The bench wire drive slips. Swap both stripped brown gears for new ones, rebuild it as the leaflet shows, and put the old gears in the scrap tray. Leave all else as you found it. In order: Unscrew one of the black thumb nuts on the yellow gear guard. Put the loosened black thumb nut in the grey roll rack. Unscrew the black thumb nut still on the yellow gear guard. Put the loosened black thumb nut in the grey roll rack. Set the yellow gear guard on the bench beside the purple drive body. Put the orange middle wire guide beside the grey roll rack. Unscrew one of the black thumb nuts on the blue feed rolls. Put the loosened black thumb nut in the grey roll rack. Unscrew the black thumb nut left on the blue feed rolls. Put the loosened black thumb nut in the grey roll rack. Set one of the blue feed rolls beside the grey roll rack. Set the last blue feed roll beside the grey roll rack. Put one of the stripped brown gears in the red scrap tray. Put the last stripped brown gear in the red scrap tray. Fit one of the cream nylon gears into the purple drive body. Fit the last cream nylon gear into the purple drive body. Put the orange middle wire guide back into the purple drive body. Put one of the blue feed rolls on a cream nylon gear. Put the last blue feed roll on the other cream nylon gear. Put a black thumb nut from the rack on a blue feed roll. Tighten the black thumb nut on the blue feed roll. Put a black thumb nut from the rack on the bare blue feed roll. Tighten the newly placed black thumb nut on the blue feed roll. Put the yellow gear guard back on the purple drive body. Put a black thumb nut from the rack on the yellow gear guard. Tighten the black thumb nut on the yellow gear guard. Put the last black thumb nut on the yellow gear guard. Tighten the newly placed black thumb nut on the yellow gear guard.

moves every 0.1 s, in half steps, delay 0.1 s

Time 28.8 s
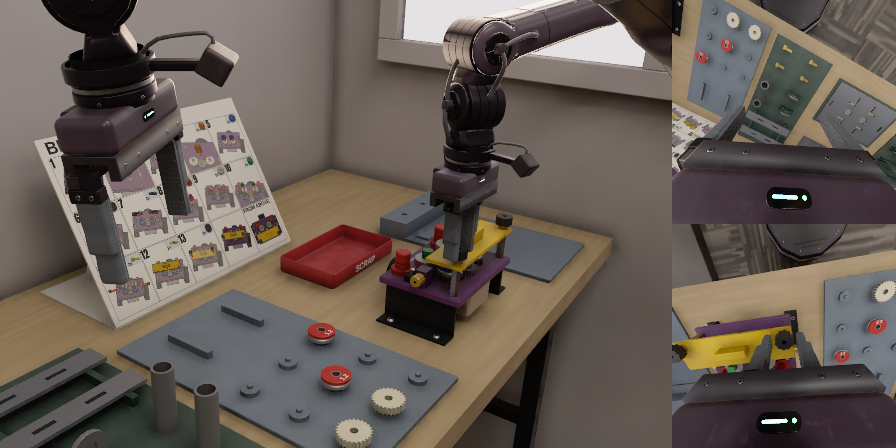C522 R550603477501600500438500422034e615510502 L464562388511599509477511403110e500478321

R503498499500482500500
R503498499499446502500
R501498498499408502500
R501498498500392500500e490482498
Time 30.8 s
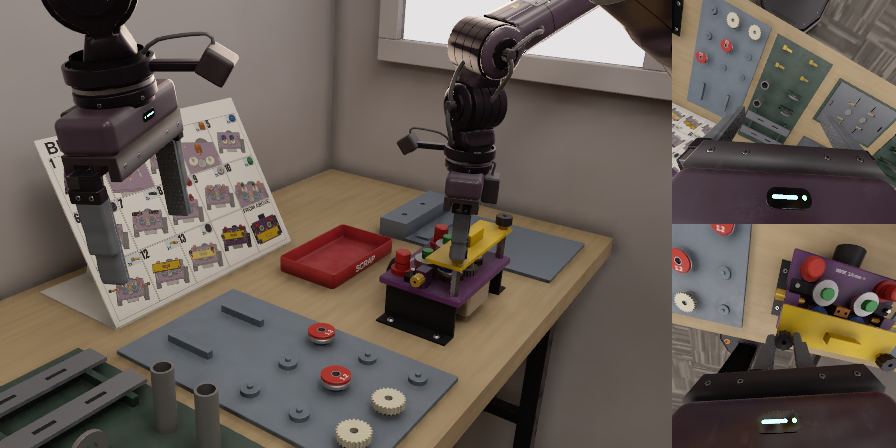C522 R550603477500600500517500599024e611497499 L464562388511599509477511403110e500478321

R503496499500390500500
R501496498500390500500e499506502
R501498498500388500500
R501498498499388502500
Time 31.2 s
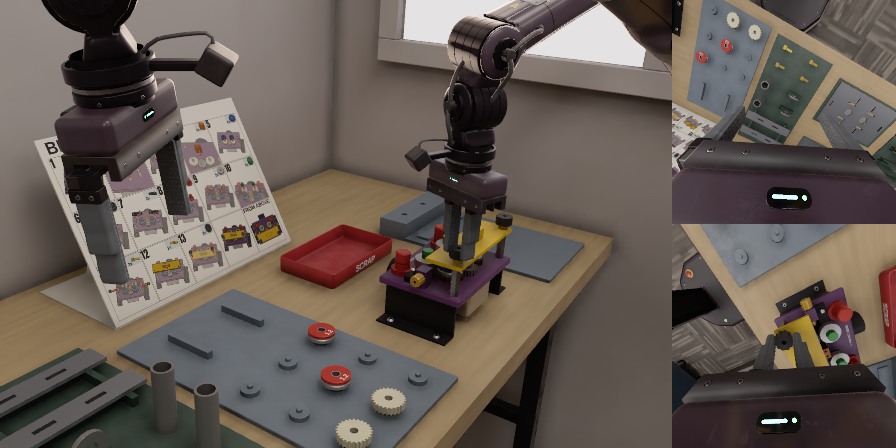C522 R550603477500600500436500577024e611497500 L464562388511599509477511403110e500477321

R503498499500390500500e496502499
R503496499500390500500
R503496499500396500500
R503496499500436500500
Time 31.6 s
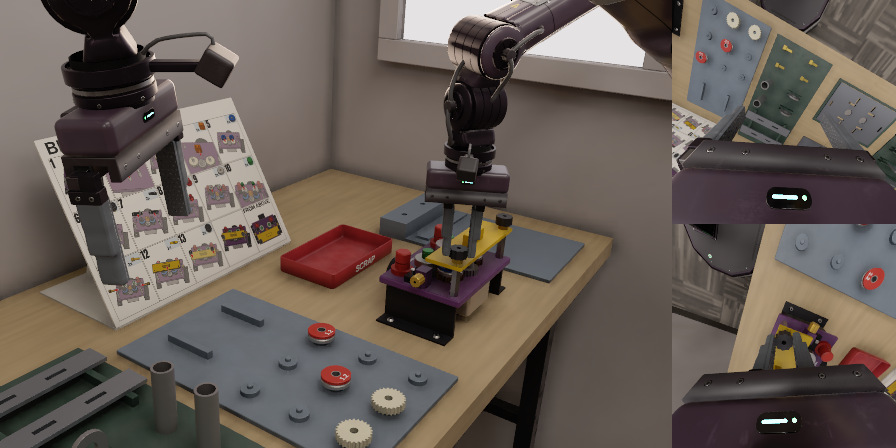C522 R550603477500600500400500502024e611496499 L464562388511599509477511403110e500478321

R503496499500478500500
hold
hold
R503496499500502500514
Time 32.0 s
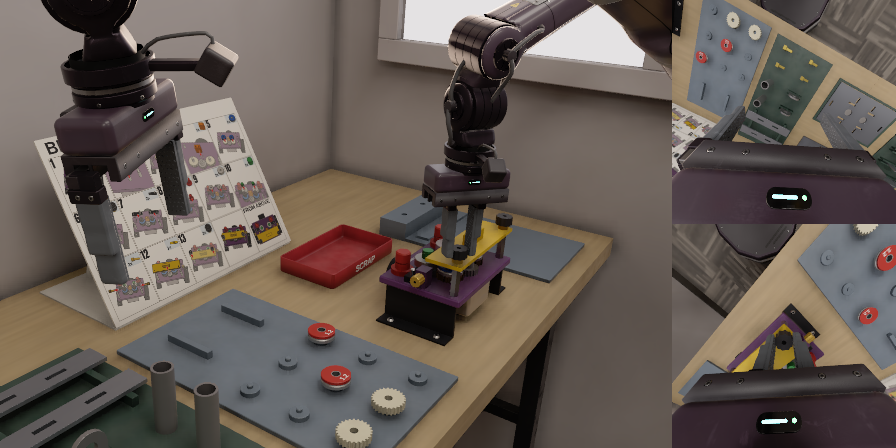C522 R550603477500600500404500473024e611495499 L464562388511599509477511403110e500478321

R503498499500506500510
R503498497500510500500
R503496497500518500500
R501496496500554500500
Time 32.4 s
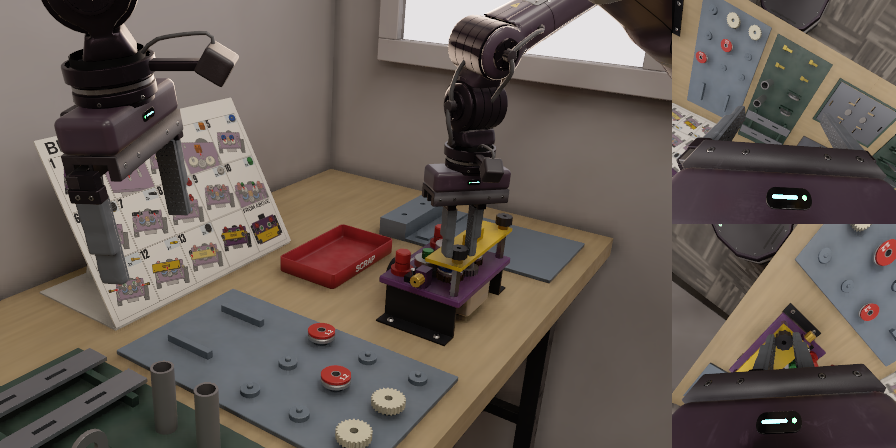C522 R550603477500600500402500479031e611495499 L464562388511599509477511403110e500478321

R501498498500594500500
R500500500500610500500e499518504
R503502499500614500500
R503502499500614500500
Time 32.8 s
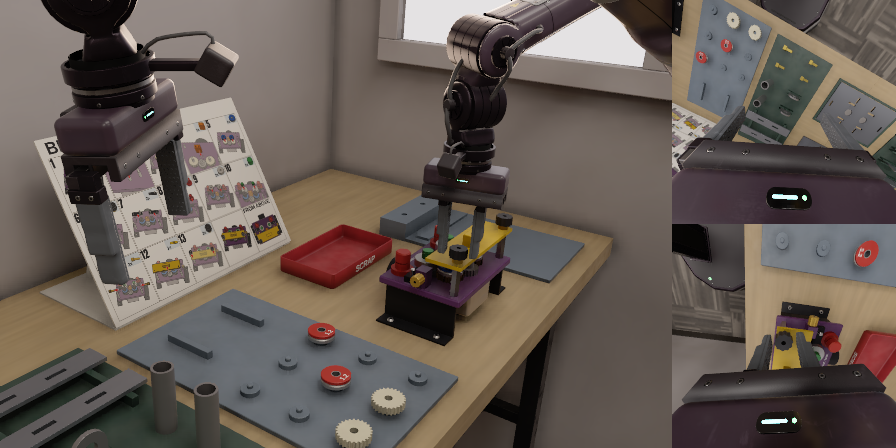C522 R550602477500600500412500547034e612498500 L464562388511599509477511403110e500478321

R504500500500614500500
R503498499500614500500e501514503
R503498499500614500500
R502498501500614500500
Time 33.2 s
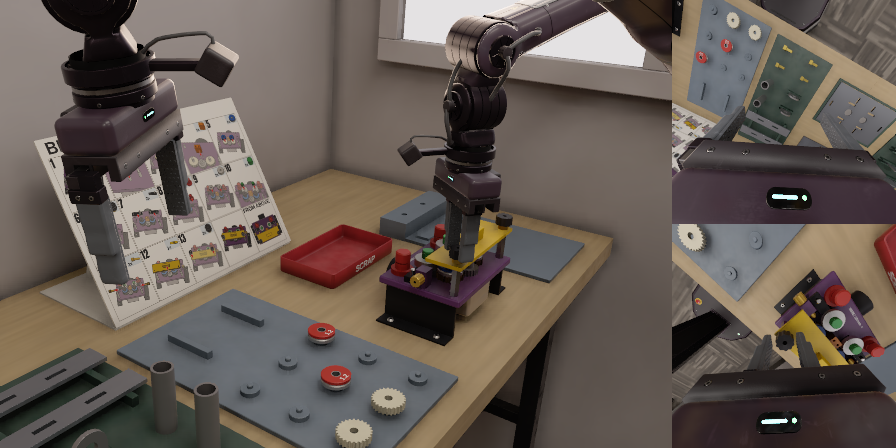C522 R550603477500600500481500598034e613503501 L464562388511599509477511403110e500477321

R504500501500614500500
R502498501502612501500e501512503
R503498499502612501500
R501500498500614500500
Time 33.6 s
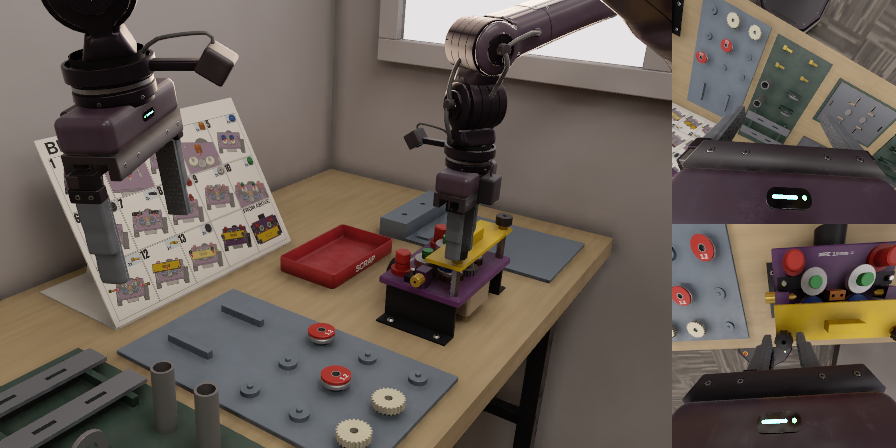C522 R550602477500600500563500578034e614506502 L464562388511599509477511403110e500477321

R501500498500606500500
R503498499500564500500e494502498
R503498499500522500500
hold
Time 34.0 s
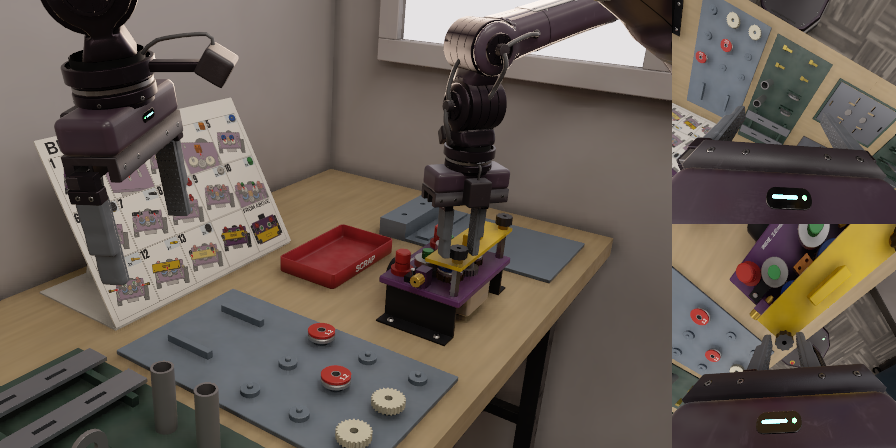C522 R550603477500600500596500526034e615509502 L464562388511599509477511403110e500477321

hold
R504500500500498500486
R504500500500496500500
R503500499500492500500
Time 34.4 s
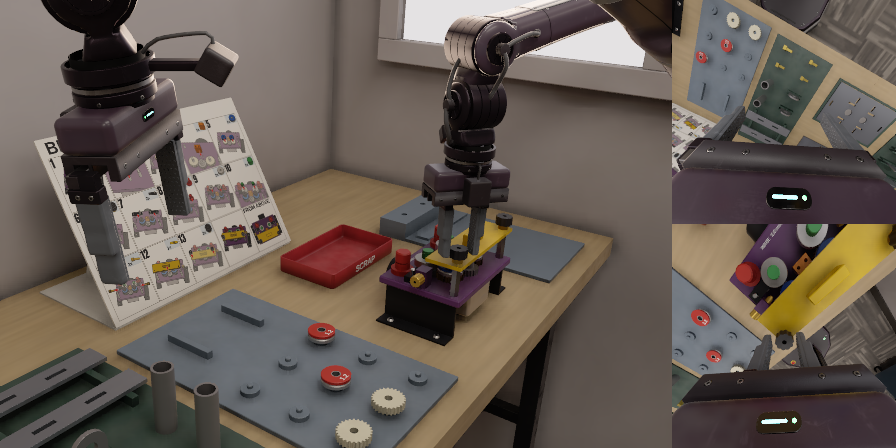C522 R550603477500600500596500527034e615508502 L464562388511599509477511403110e500478321

R501498498500480500500
R503498499500444500500
R503498499500406500500
R503496499500390500500
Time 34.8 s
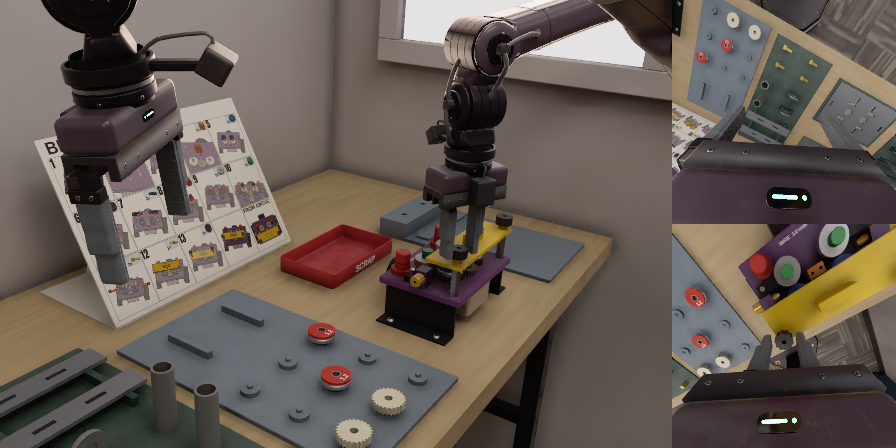C522 R550603477500600500583500556031e615508502 L464562388511599509477511403110e500478321

R500496500499388502500e491482496
R500496500499386502500
R500494500500386500500
R501494498500386500500
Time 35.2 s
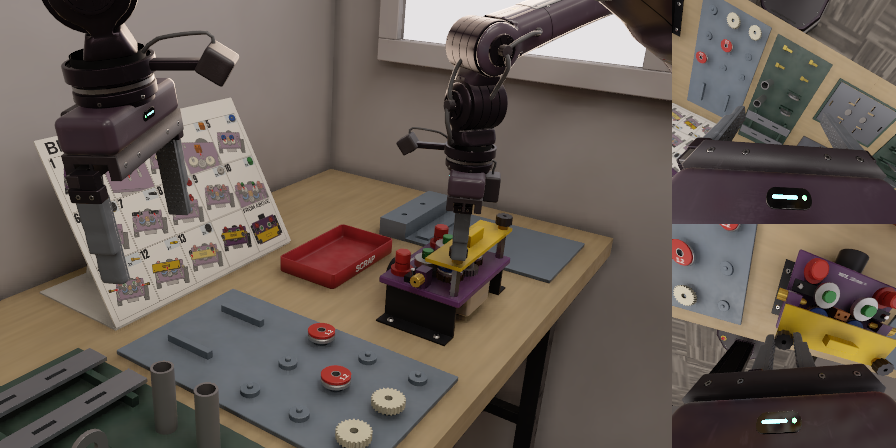C522 R550603477500600500510500599026e614505501 L464562388511599509477511403110e500477321

R501494498499386502500e490478494
R501494498499386502500
R501494498500386500500
R501494498500386500500
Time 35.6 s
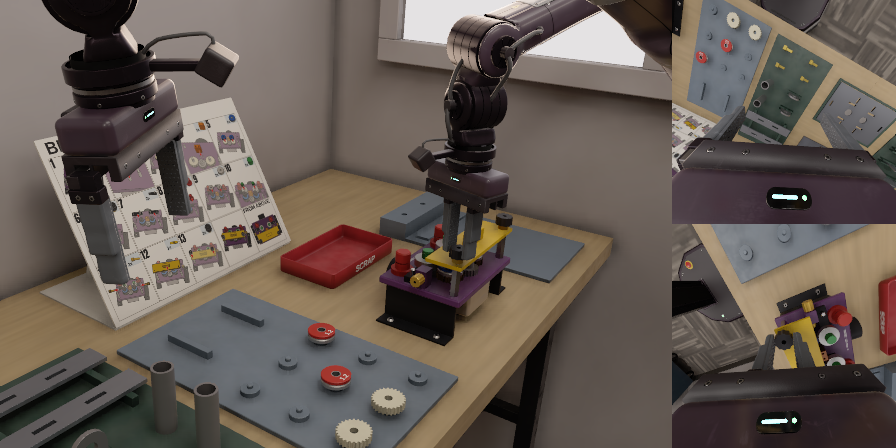C522 R550603477500600500430500571026e613501501 L464562388511599509477511403110e500478321

R501494498500386500500
R501494496500386500500e488478493
R501498496500394500500
R501498498500436500500
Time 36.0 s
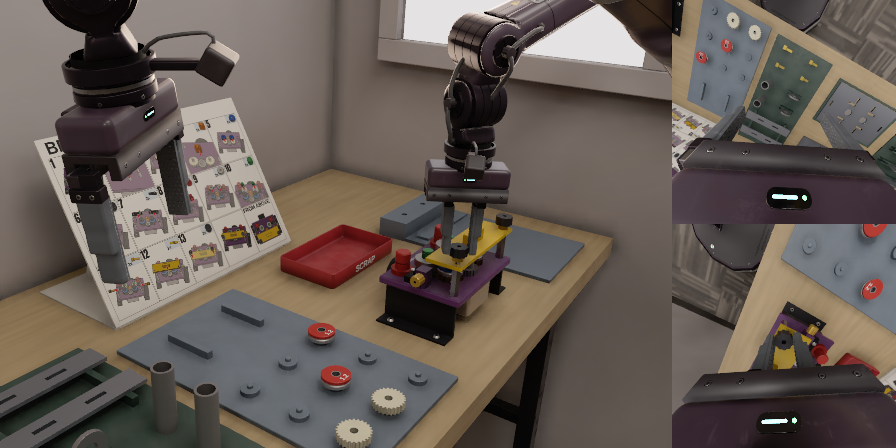C522 R550602477500600500400500492026e611497499 L464562388511599509477511403110e500478321

R501498498498480499500
hold
R503498497499500502500
hold
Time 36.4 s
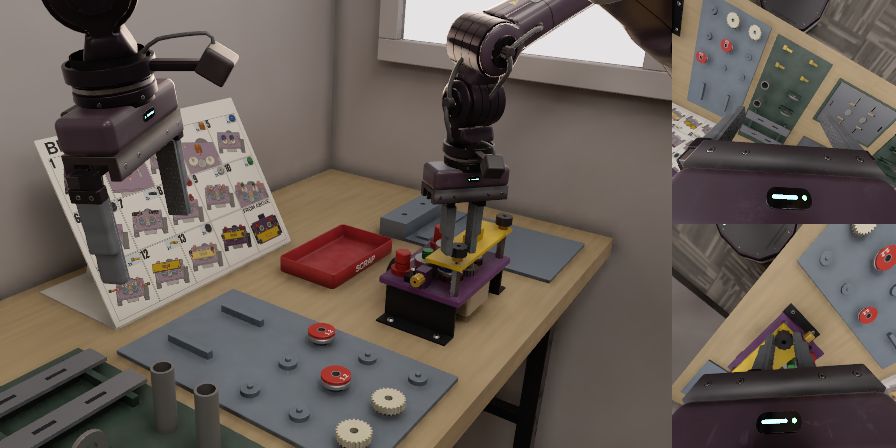C522 R550602477501600500404500474026e610495499 L464562388511599509477511403110e500478321

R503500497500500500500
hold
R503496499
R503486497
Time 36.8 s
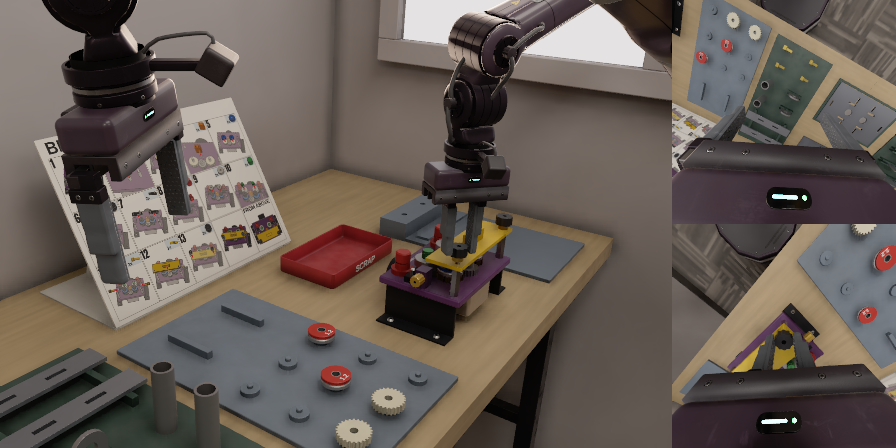C522 R550602477500600500404500473026e611495499 L464562388511599509477511403110e500478321

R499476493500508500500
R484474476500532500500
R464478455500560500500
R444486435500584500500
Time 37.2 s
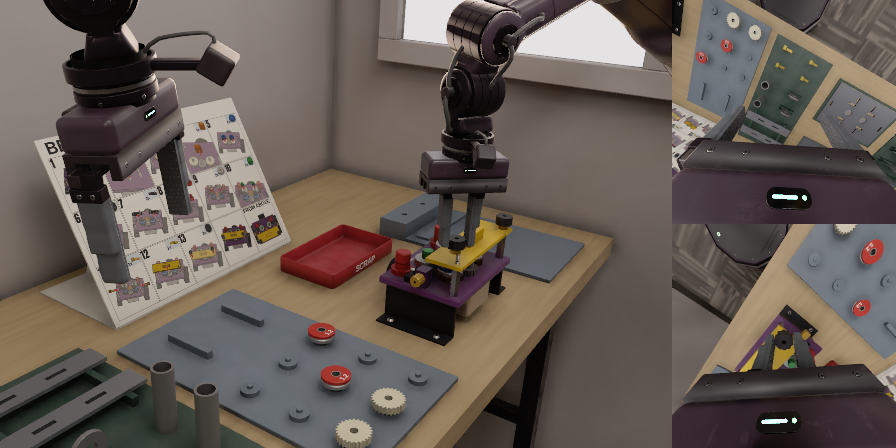C522 R547597474500600500400500491027e610494498 L464562388511599509477511403110e500478321

R431492419500598500500e410514466
R429498409500602500500
R433500409499604502500
R433506409501604503500e413520444
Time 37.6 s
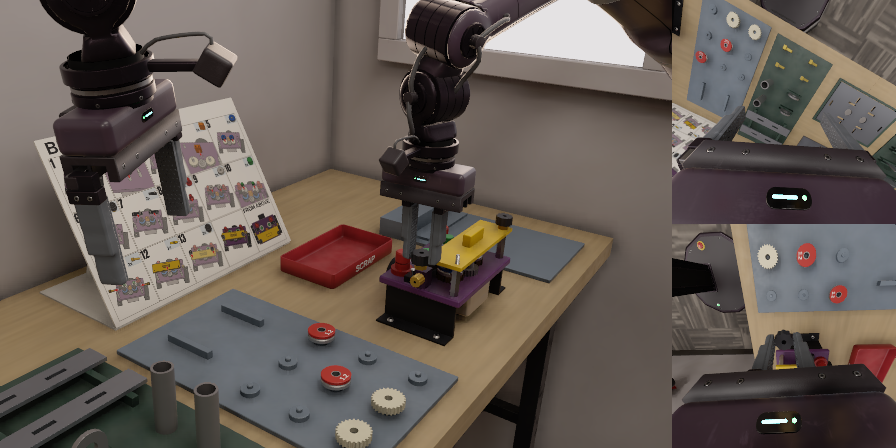C522 R532596455501600500421501561026e592497492 L463562388511599509477511403110e500478321

R433512409502604501500e411518432
R433528415499604502500e419538429
R436546423499606502500e428542426
R447568438499604502500e441556427
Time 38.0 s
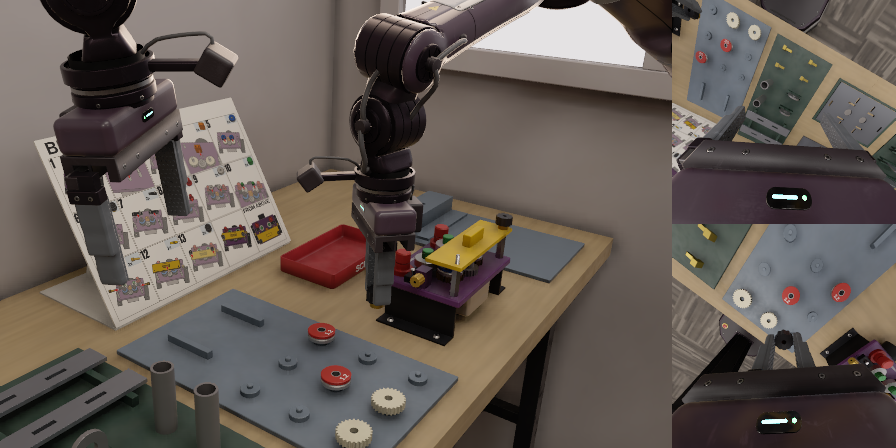C522 R516601436500600500489500599026e574503478 L464562388511599509477512403110e500478321

R460586454501598503500e457572440
R478598474501576503500
R493598491501550503500
R503578499499524502500
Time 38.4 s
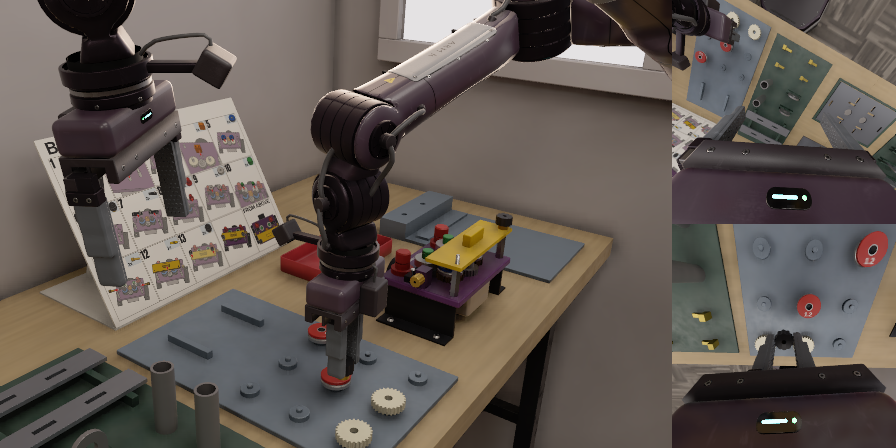C522 R508621426500600500552500586026e564518465 L463562388511599509477512403110e500477321

R506552502
R506528502e501528492
R506512500
R506506502
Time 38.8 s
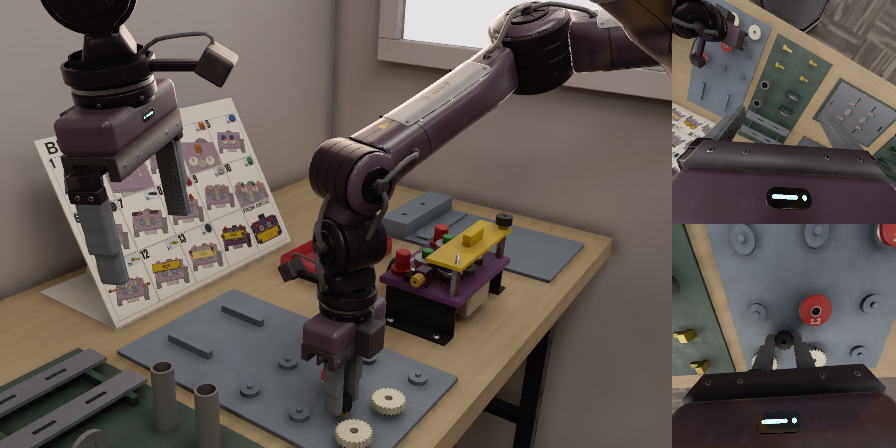C522 R508631426500600500557500582026e564527462 L464562388511599509477512403110e500477321

hold
R504502501500502500500
hold
hold
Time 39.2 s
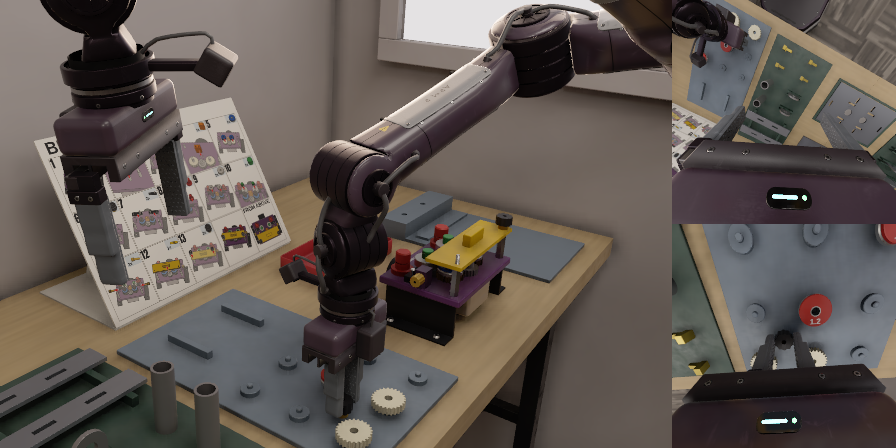C522 R509632426500600500557500582026e564528462 L464562388511599509477512403110e500477321

R502498501
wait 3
R504498500500500500515
R504498500500500500508
hold
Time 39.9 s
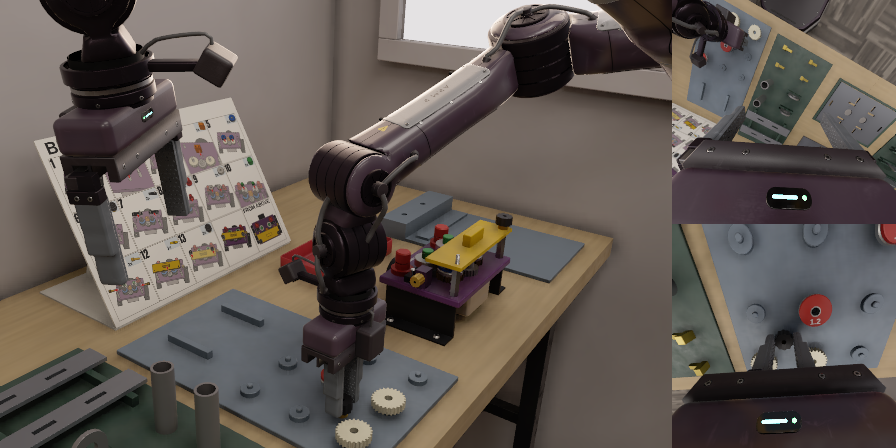C522 R509632426500600500557500582026e564528462 L464562388511599509477512403110e500477321

hold
hold
hold
R504498501
R504486501
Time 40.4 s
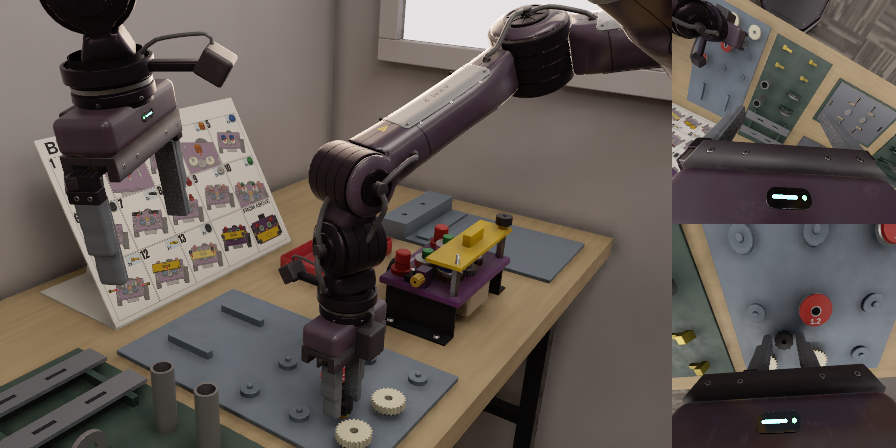C522 R509632426500600500557500582034e564528462 L464562388511599509477512403110e500477321

R506466502
R509434506500516500500
R513402512500540500500e511452532
R525390525500568500500e516426541
